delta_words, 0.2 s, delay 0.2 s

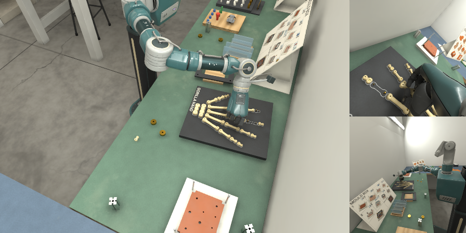R 251 828 591, 1 100 -1, -19 -1 -98, 0, tips 18 36 105, 19 53 108, 7 45 63, -10 42 56, -22 42 51. Base. Camera 877, -1 80 60, 100 1 0

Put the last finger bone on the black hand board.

R right 58 down 12 away 10 cw 7t501505497i501494497m500500500r500500500l501499501 B500500500
